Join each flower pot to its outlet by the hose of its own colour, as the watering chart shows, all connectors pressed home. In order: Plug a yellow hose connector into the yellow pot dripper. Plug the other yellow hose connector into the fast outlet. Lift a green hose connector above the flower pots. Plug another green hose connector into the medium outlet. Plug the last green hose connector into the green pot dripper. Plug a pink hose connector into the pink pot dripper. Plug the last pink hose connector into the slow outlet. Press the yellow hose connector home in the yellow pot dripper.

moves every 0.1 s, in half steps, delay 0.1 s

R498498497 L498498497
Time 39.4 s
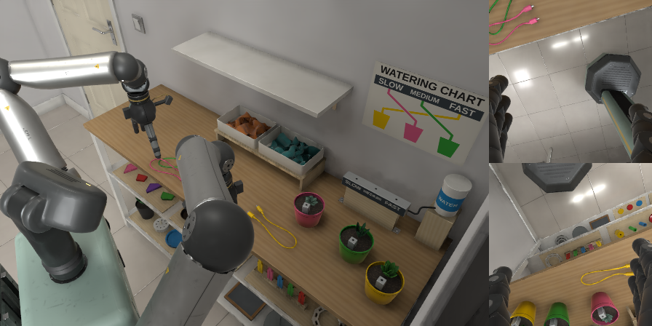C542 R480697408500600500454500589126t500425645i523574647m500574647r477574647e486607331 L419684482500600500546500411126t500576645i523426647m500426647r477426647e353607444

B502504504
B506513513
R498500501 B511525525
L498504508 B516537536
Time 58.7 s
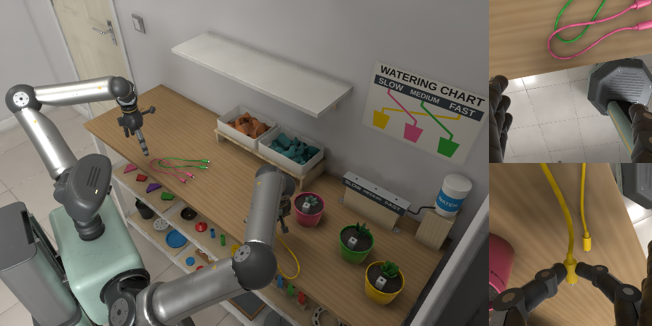C542 R515753455492596526405501470007t500487644i523587641m500512646r477587641e498678363 L388734541500600500553500415126t500576645i523426647m500426647r477426647e324657499

hold
hold
hold
R503496494498498496500
R507494489497496492500
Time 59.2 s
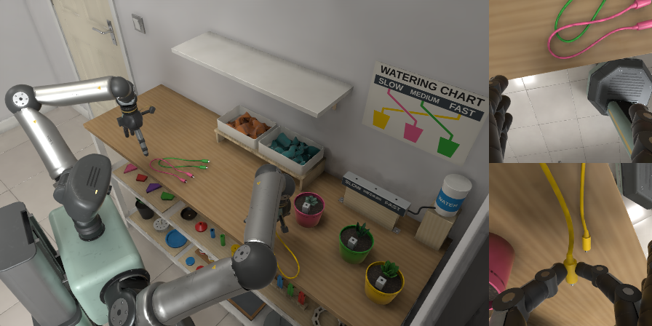C542 R515753455493596526405501470007t500487644i523587641m500512646r477587641e497678364 L387734542500600500553500415126t500576645i523426647m500426647r477426647e324657499

R516490483493492487500
R522488480491490483500
R524484476490488479500
R527484472488484475500
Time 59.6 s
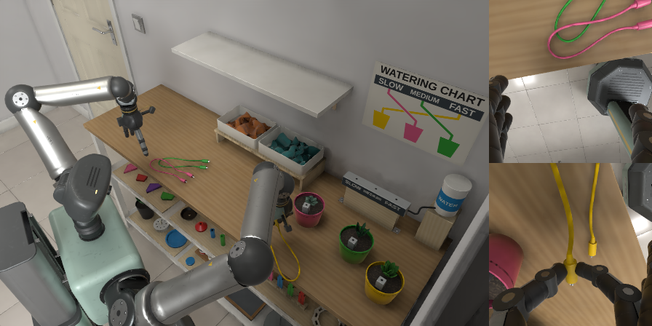C542 R519751452500598521407507465007t500488644i523587641m500512646r477587641e496675365 L387734542500600500553500415126t500576645i523426647m500426647r477426647e323657499

R527482470486484475500
R527484470486484473500
R527484472488486473500
R529484472488486475500
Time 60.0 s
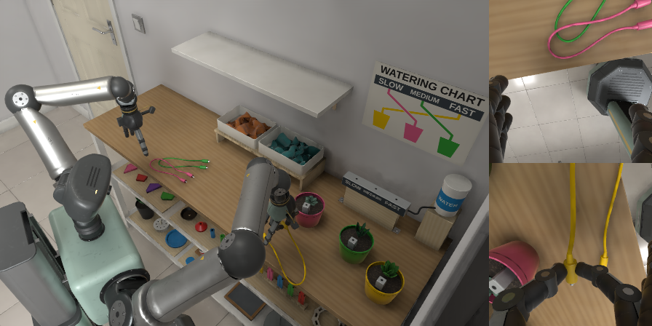C542 R526748445518598512416522451007t500488644i523587641m500512646r477587641e490668365 L387734542500600500553500415126t500576645i523426647m500426647r477426647e324657499

R528484474488484475500
R526484474488484475500
R527482472486486475500e480478500
R527482470486486475500
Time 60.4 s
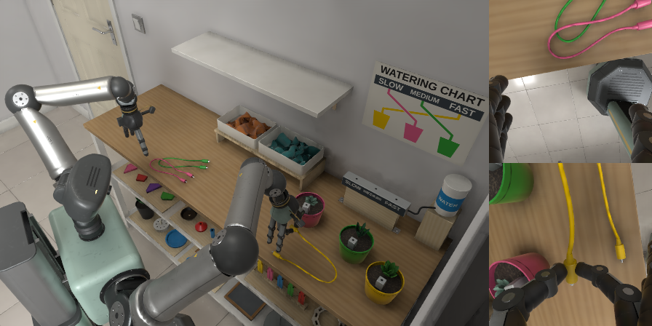C542 R532744440535593506427531439007t500488644i523587641m500512646r477587641e486664365 L387734542500600500553500415126t500576645i523426647m500426647r477426647e324657499

R527484472488484475500
R529486470488486475500
R531484469488486473500
R529484470488484473500
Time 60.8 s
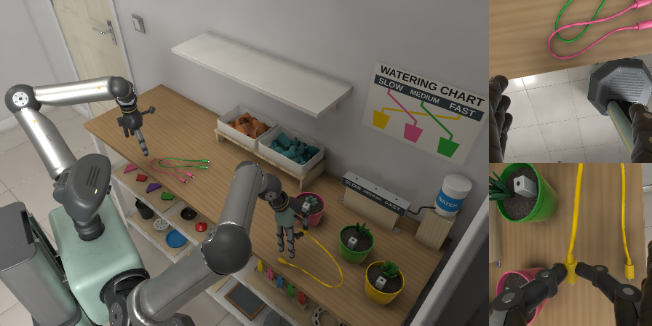C542 R539741434552585502441537428007t500488644i523587641m500512646r477587641e484661362 L387734542500600500553500415126t500576645i523426647m500426647r477426647e324657499

R527484472488484475500
R529486472486486475500
R529486472488486475500t500525486m500460473
R527488472488486475500e510510477
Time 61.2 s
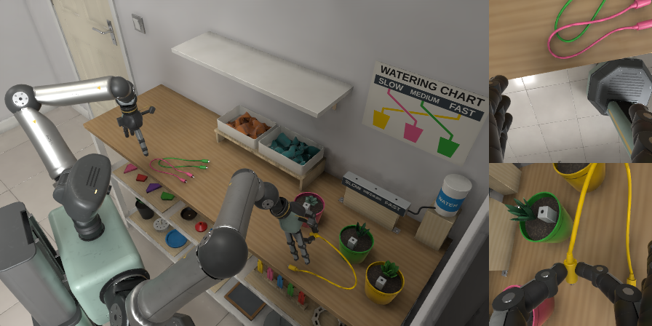C542 R546737428567574501458539418006t500488644i523587641m500512646r477587641e482660359 L387734541500600500553500415126t500576645i523426647m500426647r477426647e324657499

R525488472490486477500
R522490474490488479500
R516490481493492485500
R509494489497496492500
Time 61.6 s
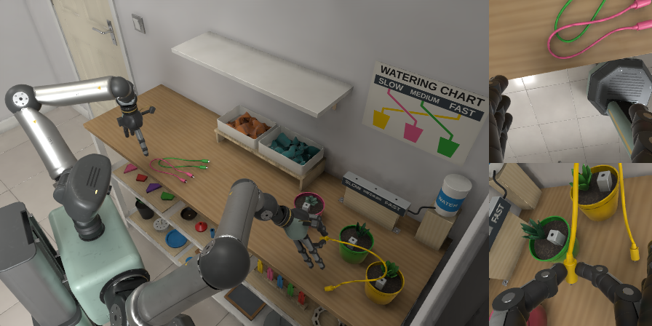C542 R551735423577564503471539412006t500488644i523587641m500512646r477587641e483661355 L388734541500600500553500415126t500576645i523426647m500426647r477426647e324657499

R505496494498498496500
hold
hold
hold
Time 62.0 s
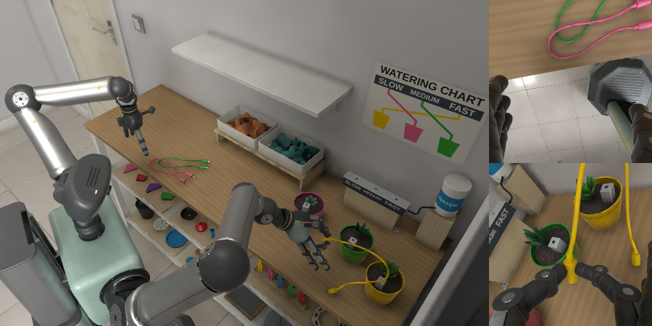C542 R552735422579561503474538411006t500488644i523587641m500512646r477587641e483661354 L387734542500600500553500415126t500576645i523426647m500426647r477426647e324657499

hold
hold
hold
hold
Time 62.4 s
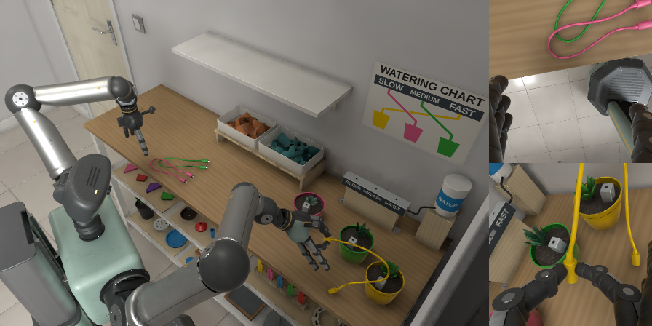C542 R552734422579561503474538411006t500488644i523587641m500512646r477587641e483661354 L387734541500600500553500415126t500576645i523426647m500426647r477426647e324657499

hold
R500498498
R505498494498498496500
R513498489495498494500
R522498480491496489500
R530500473489494485500e515516487
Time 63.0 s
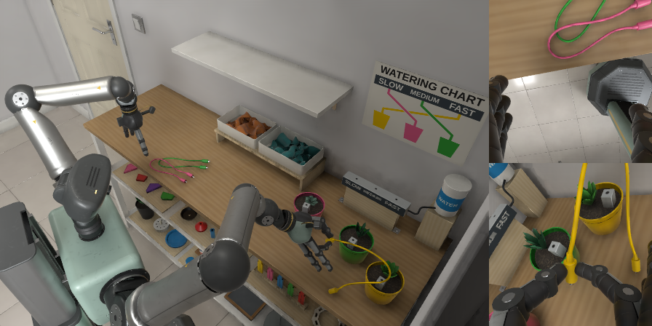C542 R555734420582557502478536409006t500488644i523587641m500512646r477587641e484662353 L387734542500600500553500415126t500576645i523426647m500426647r477426647e324657499

R537500467487494483500e524528480
R541502463486494481500
R543500466484492479500
R541498467484492479500e520526480
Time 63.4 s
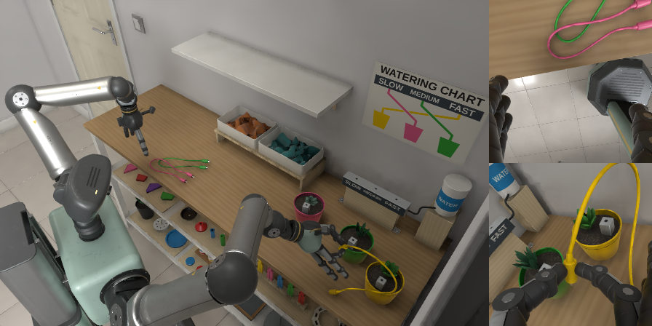C542 R564734413589546501487528405006t500488644i523587641m500511646r477587641e488666349 L388734541500600500553500415126t500576645i523426647m500426647r477426647e324657499

R541498465484494479500e529540470
R543500464484494479500e529546462
R543500466484492479500e526548456
R543500466486492479500e522550450
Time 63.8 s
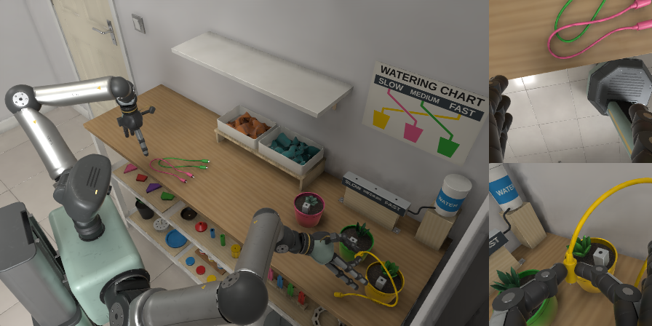C542 R574734406595532501496516401006t500488644i523587641m500511646r477587641e493676340 L388734541500600500553500415126t500576645i523426647m500426647r477426647e324657499

R543500466486492479500e517554443
R543502466484492479500e511556439
R539500469486494481500e503552440
R530498475489494483500e497542448
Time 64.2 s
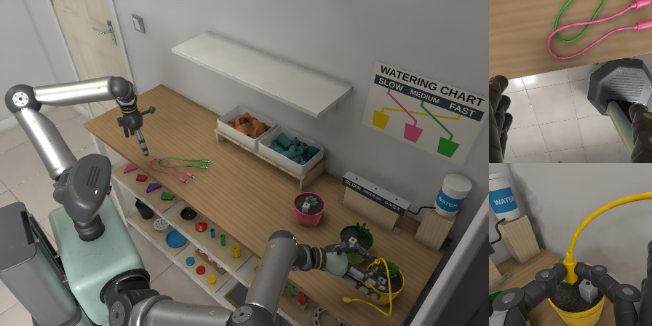C542 R584734399598518503502505400006t500488644i523587641m500511646r477587641e495687328 L388734541500600500553500415126t500576645i523426647m500426647r477426647e324657499

R522496480491496487500e494528459
R511494487495496492500
R505496494e497506486
hold
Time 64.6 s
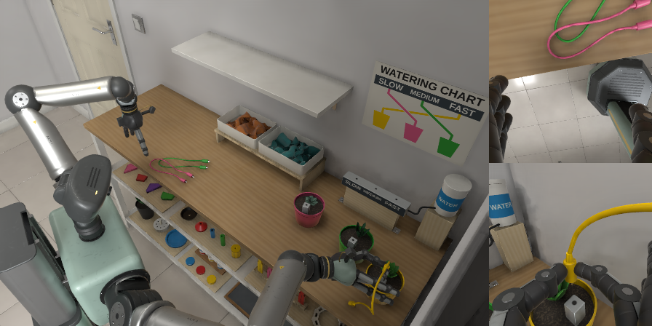C542 R587734395599512505505500400006t500488644i523587641m500511646r477587641e494691321 L388734541500600500553500415126t500576645i523426647m500426647r477426647e324657499

hold
hold
hold
hold
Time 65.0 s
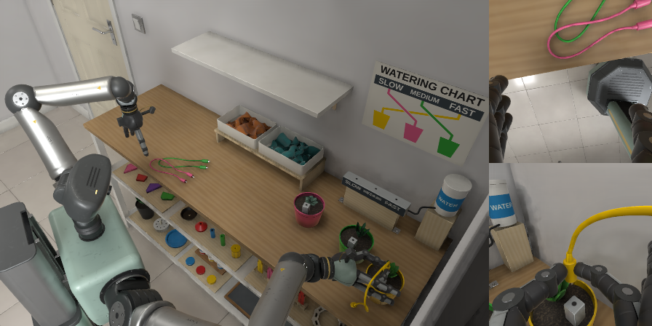C542 R587734395599512505505500400005t500488644i523587641m500511646r477587641e494691321 L388734541500600500553500415126t500576645i523426647m500426647r477426647e324657499

hold
hold
hold
hold
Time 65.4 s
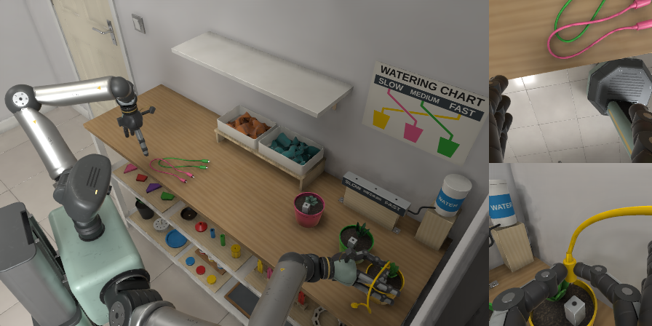C542 R587734395599512505505500400005t500488644i523587641m500510646r477587641e494691321 L388734541500600500553500415126t500576645i523426647m500426647r477426647e324657499

hold
Rt500523488i500501499m500465477r500501499
Rt500520491m500470482
Rt500516493i500502498m500475486r500502498
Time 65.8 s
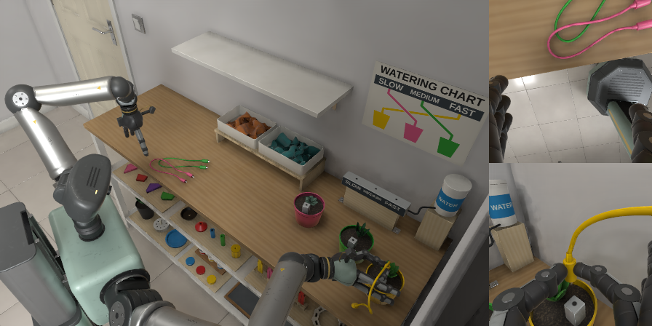C542 R587734395599512505505500400005t500488644i523587641m500510646r477587641e494691321 L388734541500600500553500415126t500576645i523426647m500426647r477426647e324657499

Rt500512495i500501499m500481490r500501499
hold
hold
R498502500
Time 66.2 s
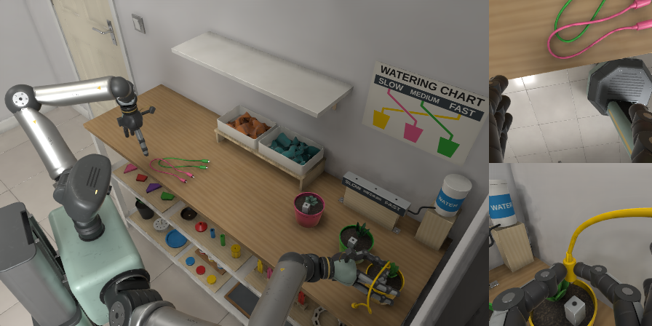C542 R587734395599512505505500400006t500487645i523588640m500511646r477588640e494691321 L388734541500600500553500415126t500576645i523426647m500426647r477426647e324657499

R496508500i500501499m500481491r500501499e504514498
R496516498498500502500
R498522496e506520495
R498522496498500502500
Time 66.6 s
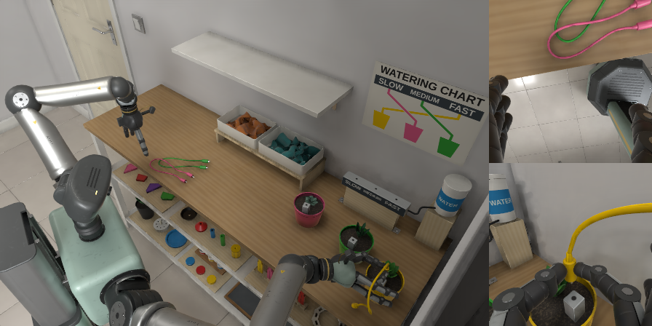C542 R587737395599513505505499400006t500487645i523588639m500511646r477588639e495694320 L388734541500600500553500415126t500576645i523426647m500426647r477426647e324657499

R498524496e506520495
R498516500
R498510500e504516496
R498502500
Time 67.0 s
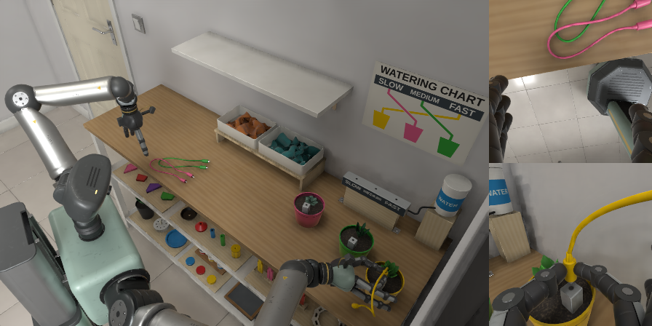C542 R587741395599513505505499400006t500487645i523589639m500511646r477589639e496698319 L388734541500600500553500415126t500576645i523426647m500426647r477426647e324657499

hold
hold
hold
R498500500
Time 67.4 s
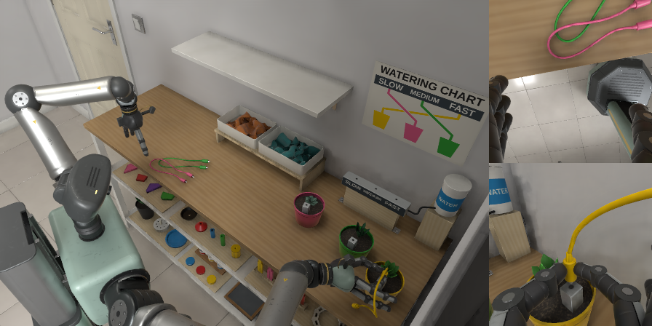C542 R587741395599513505505499400006t500487645i523589639m500511646r477589639e496698319 L388734541500600500553500415126t500576645i523426647m500426647r477426647e324657499

R496502500e504512498
R496506500
R498508498e502516496
R498508500
